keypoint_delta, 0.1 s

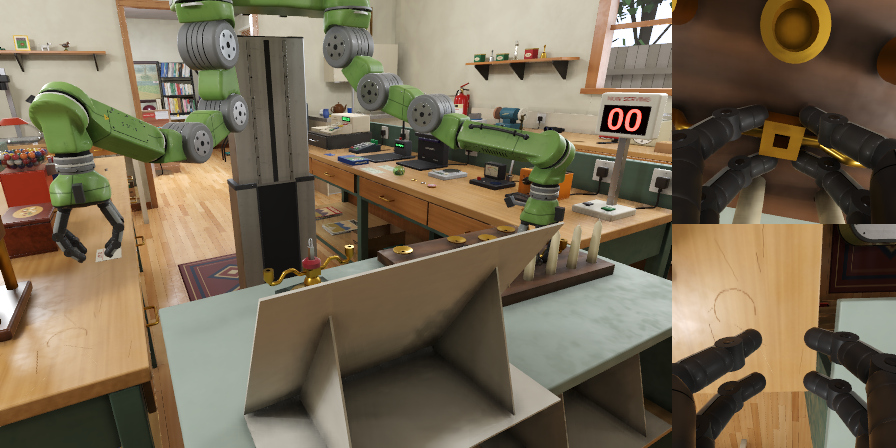R -461 291 713, 0 100 0, 89 0 45, 29, tips 18 -23 147, 18 22 147, -18 22 147, -18 -22 147. L 467 412 901, 0 100 0, 80 0 60, 21, tips 18 18 145, 18 -19 145, -18 -12 143, -18 14 144. Base. Camera 1321, -1 33 94, 100 2 0

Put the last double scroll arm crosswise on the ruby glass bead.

R500500500496500498504500502t500500499i500500500m500500500r500500500 L499496501484501487517501512t500490497i500515495m500509497r500490496 B500500500
